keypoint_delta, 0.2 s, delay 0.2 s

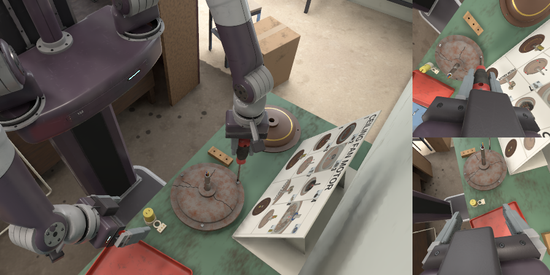R -174 659 274, 39 82 42, 73 0 -68, 94. L 92 658 458, 0 100 0, 100 0 -3, 33. Base. Camera 865, 0 80 60, 100 0 0

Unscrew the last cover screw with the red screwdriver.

R500500500 L505500496480500476517500526 B500500500
